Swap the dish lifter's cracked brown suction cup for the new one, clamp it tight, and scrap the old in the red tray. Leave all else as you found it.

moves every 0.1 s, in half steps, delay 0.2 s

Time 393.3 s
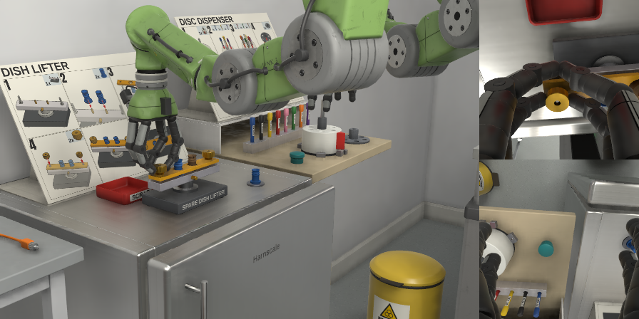C516 R553563606500600500448500415126t518426647i518574647m482574647r482426647e581528539 L458583540500600500562500579000t518505645i518494645m482481646r482516646e506534481

L499498486500418500500
L500498484500416500500
L502496483500418500500
L506498485500418500500
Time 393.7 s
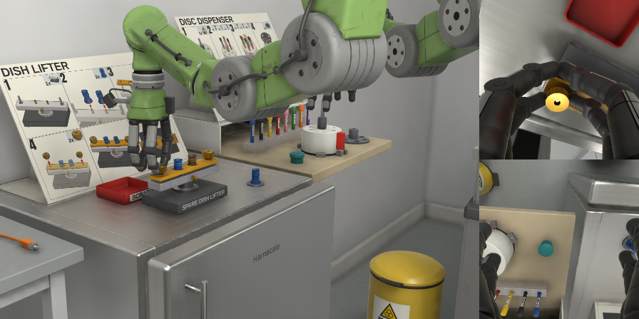C516 R553563606500600500448500415126t518426647i518574647m482574647r482426647e581528539 L457583538500600500507500600000t518505645i518494645m482481646r482516646e505537479

L506498485500418500500
L508496486501418498500
L509496487501416498500
L510496490498418499500
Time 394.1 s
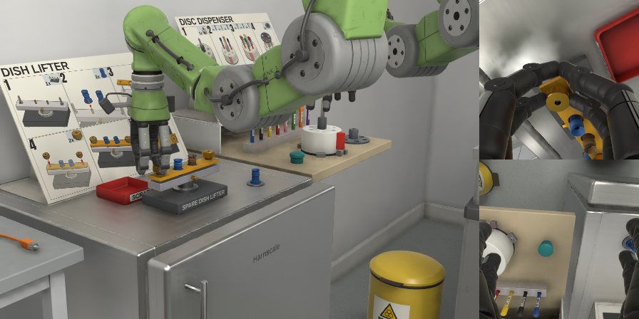C516 R553563606500600500448500415126t518426647i518574647m482574647r482426647e581528539 L458583535499600501448499585000t518505645i518494645m482481646r482516646e506540477

L514496491498418499500
L515496492500418500500
L516496495501418498500
L515496497501418498500
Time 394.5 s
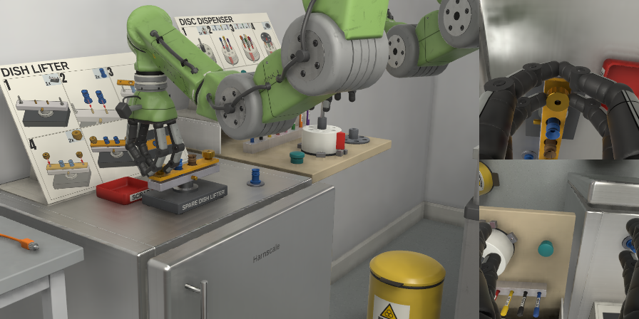C516 R552563606500600500448500415126t518426647i518574647m482574647r482426647e581528539 L460583533499600500408499538000t518505645i518494645m482481646r482517646e508543476

L516496500500418500500
L517494502500418500500e506500501
L516494504501418498500
L515494506501416498500
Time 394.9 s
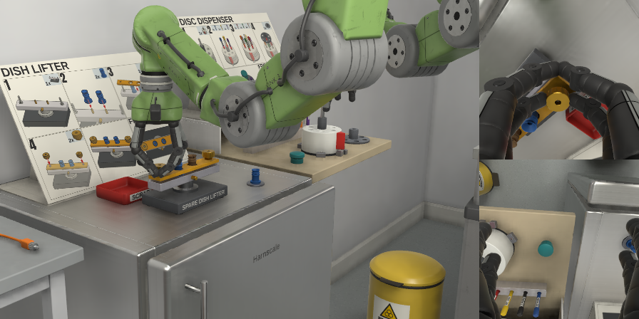C516 R553563606500600500448500415126t518426647i518574647m482574647r482426647e581528539 L463583533500600500403499477000t518505645i518494645m482482646r482517646e509545476

L513494509500416500500
L513494509502420501500
L510494510502432501500
L507496508500448500500
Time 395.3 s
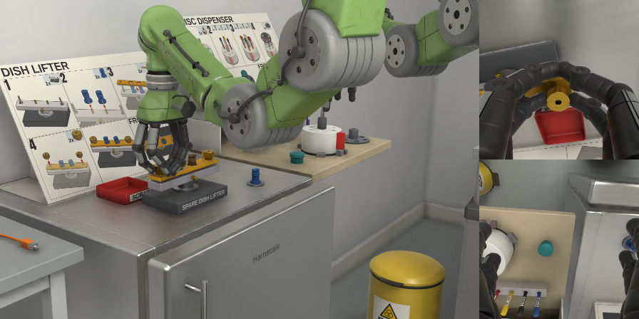C516 R553563606500600500448500415126t518426647i518574647m482574647r482426647e581528539 L465583534500600500434500425000t518505645i518494645m482482646r482517646e510546477

L504496505500472500500m500523490
Le505482496
L502496501503500499500
hold
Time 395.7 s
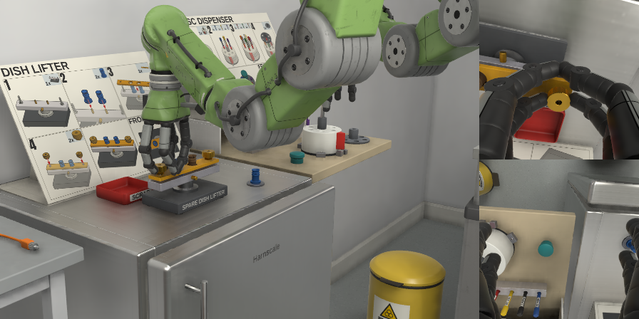C516 R553563606500600500448500415126t518426647i518574647m482574647r482426647e581528539 L466583535500600499455499411000t518505645i518494645m482482646r482517646e510546477

hold
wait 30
L501498498500500500500
hold
hold
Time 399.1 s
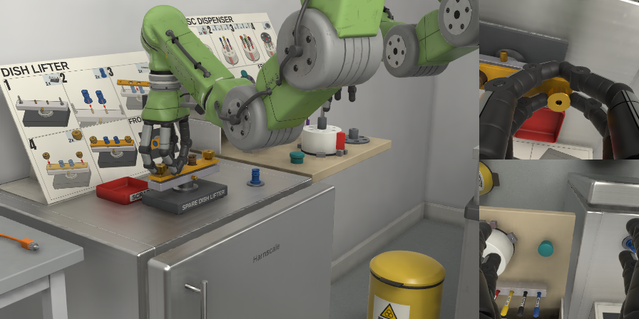C516 R553563606500600500448500415126t518426647i518574647m482574647r482426647e581528539 L466583535501600500456500410000t518505645i518494645m482482646r482517646e509546477

hold
L501498498500500500500
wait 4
Lt500488493i500519489m500520491r500477490
Lt500500497i500505496m500510496r500488495
Lt500514501i500488501m500498500r500502500
Lt500519502i500481502m500494501r500507501
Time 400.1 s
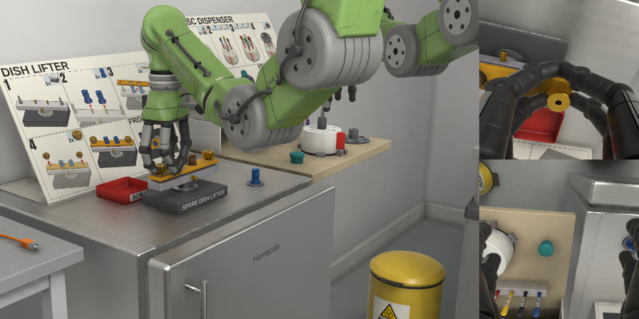C516 R553563606500600500448500415126t518426647i518574647m482574647r482426647e581528540 L466583535501600499456500410000t518505645i518494645m482482646r482517646e509546477

Lt500516502m500494501r500507500
Lm500495501r500506500
Lm500498500r500502500
hold
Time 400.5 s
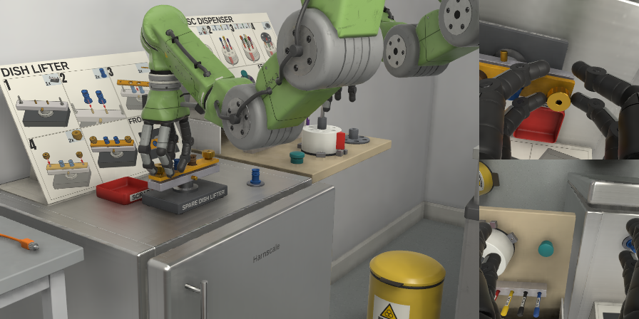C516 R553563606500600500448500415126t518426647i518574647m482574647r482426647e581528540 L466583535501600499456500410029t518523647i518478647m482477646r482523647e509546477

hold
hold
L500498496502516501500
L499498493502542501500
L496498491500566500500
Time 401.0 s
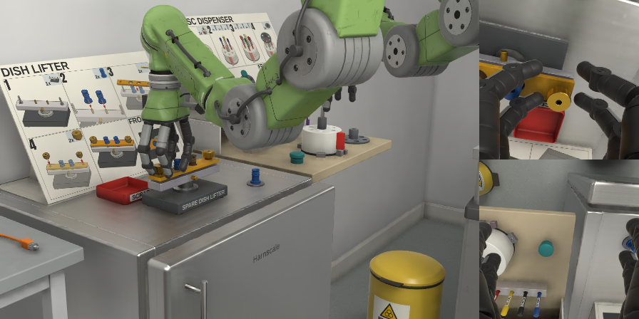C516 R553563606500600500448500415126t518426647i518574647m482574647r482426647e581528539 L466583535501600500452500412032t518524646i518476647m482476646r482525647e509546477

L493498487500584500500
L488498489502596501500
L485500490500600500500
L485498494499602502500
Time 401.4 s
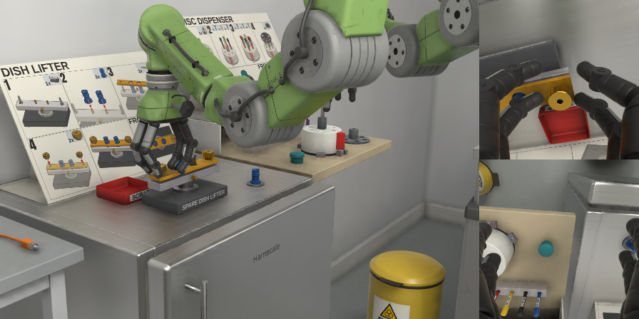C516 R553563606500600500448500415126t518426647i518574647m482574647r482426647e581528539 L464583534500600500411500454032t518524646i518476647m482476646r482524647e509545476

L486498497500602500500
L486498501502600501500
L486498504502600501500
L488498505500600500500
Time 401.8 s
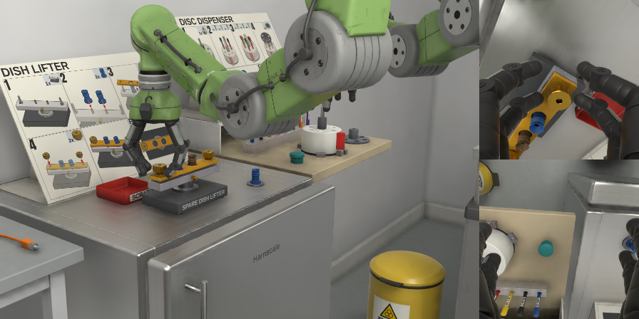C516 R553563606500600500448500415126t518426647i518574647m482574647r482426647e581528539 L461583533500600500404500528032t518524646i518476647m482476646r482524647e508541476

L487498507500600500500
L490498510502600501500
L494498511502600501500
L499500511502600501500
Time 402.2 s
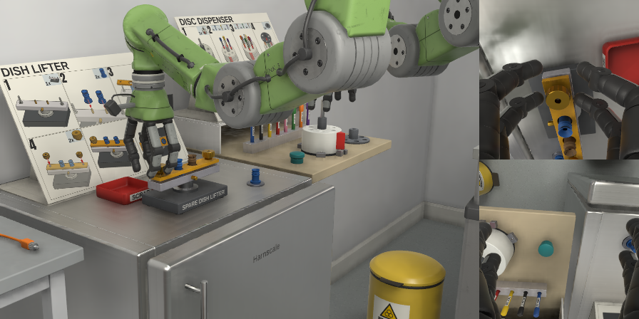C516 R553563606500600500448500415126t518426647i518574647m482574647r482426647e581528539 L458583535501600500450501587032t518524646i518476647m482476646r482524647e506537478

L501500512502600501500
L502498513502602501500
L505498512502602501500
L508500511502592501500
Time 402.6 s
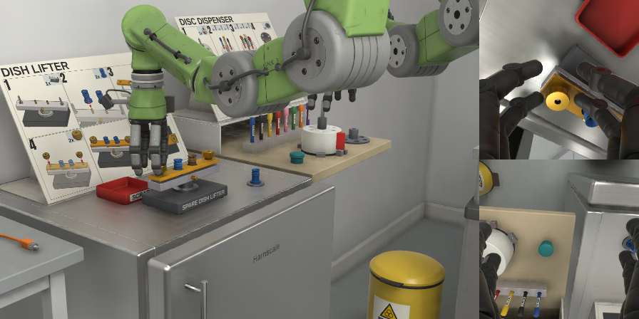C516 R553563606500600500448500415126t518426647i518574647m482574647r482426647e581528539 L458583539500600500524500597032t518524646i518476647m482476646r482524647e505534480

L508500506500574500500
L506498501500550500500
L503498499502522501500
hold
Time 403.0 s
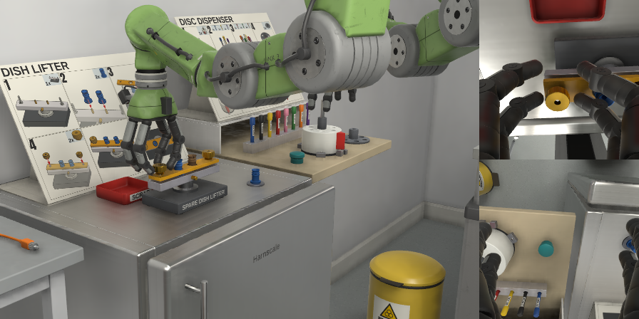C516 R553563606500600500448500415126t518426647i518574647m482574647r482426647e581528539 L459583541500600500572500570032t518524646i518476647m482476646r482524647e506531480

L501498498500500500500
hold
hold
Lt500495500i500505500m500504500r500495500
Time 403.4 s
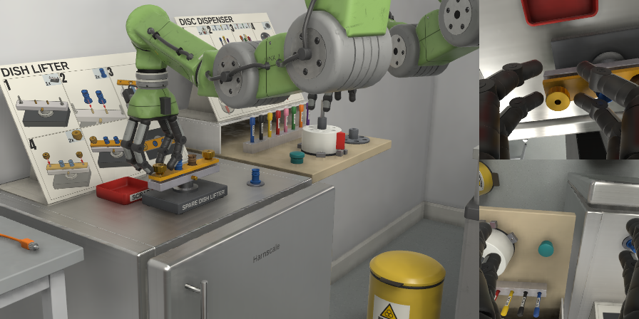C516 R553563606500600500448500415126t518426647i518574647m482574647r482426647e581528539 L459583541500600500573500568032t518524646i518476647m482476646r482524647e506531480

hold
Lt500495500i500506500m500504500r500495500
Lt500495500i500506500m500504500r500495500
Lt500495500i500506500m500499500r500495500
Lt500495500i500506500m500499500r500498500
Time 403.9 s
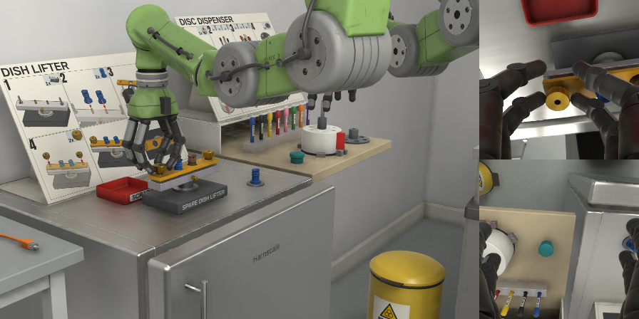C516 R553563606500600500448500415126t518426647i518574647m482574647r482426647e581528539 L459583541500600500573500568022t518519646i518481647m482479647r482520647e506531480

Lt500495500i500506500r500500499
Lt500495500i500506500
Lt500495500i500506500
Lt500495500i500506500
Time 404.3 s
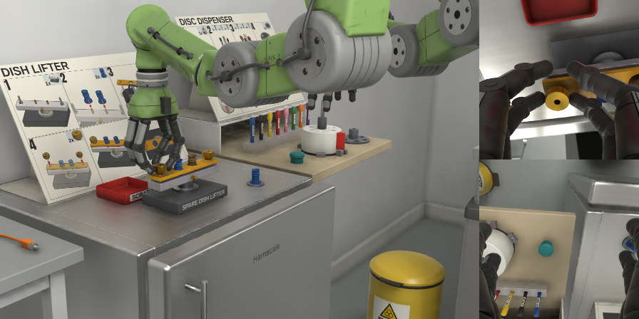C516 R553563606500600500448500415126t518426647i518574647m482574647r482426647e581528539 L459583541500600500573500568009t518513646i518488647m482478647r482519647e506531480

Lt500495500i500506499r500501500
Lt500495500
Lt500496498i500507497m500507498r500493498
Lt500490495i500516492m500517495r500483495
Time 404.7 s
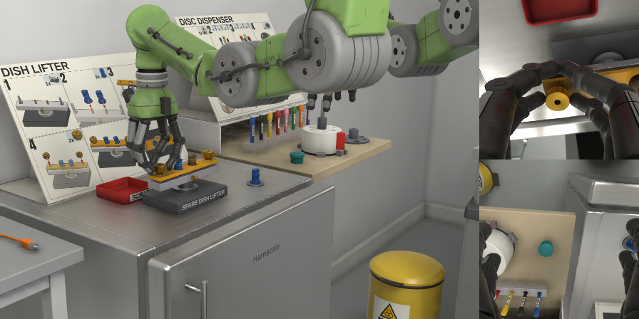C516 R553563606500600500448500415126t518426647i518574647m482574647r482426647e581528539 L459583541500600500573500568000t518507647i518494647m482478647r482520646e506531480

Lt500498499i500503499m500500501r500501500
Lt500493497i500510495m500508497r500492497
Lt500486494i500519490m500518493r500483493
Lt500481490i500526484m500526488r500475489
Lm500525489
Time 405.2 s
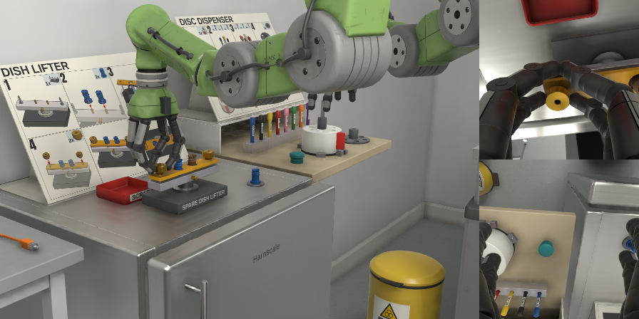C516 R553563606500600500448500415126t518426647i518574647m482574647r482426647e581528539 L459583541500600500573500568000t518506646i518495647m482481646r482518646e506531480

hold
hold
hold
hold
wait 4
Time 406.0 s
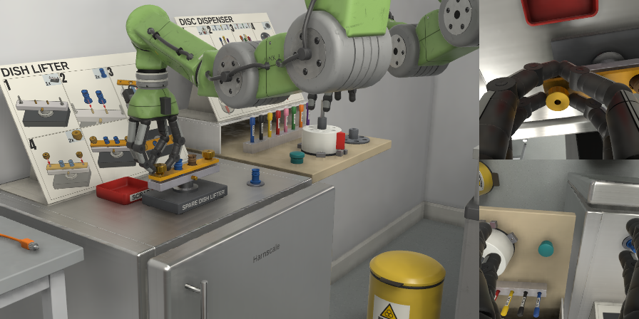C516 R553563606500600500448500415126t518426647i518574647m482574647r482426647e581528539 L459583541500600500573500568000t518505646i518495646m482481646r482517646e506531480

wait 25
Re499502502 L498498495500478500500e498488499
L495498493500452500500
L494496490500430500500
L496496486500416500500
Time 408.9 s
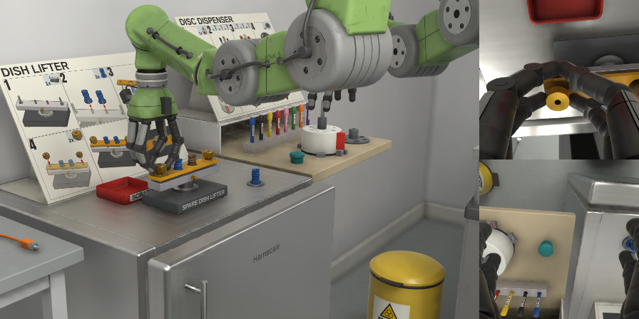C516 R553563606500600500448500415126t518426647i518574647m482574647r482426647e581528540 L458583540500600500560500580000t518505646i518495646m482481646r482517645e506530480

L496496486500410500500
L497496485500410500500
L501496485500410500500
L503496486500408500500
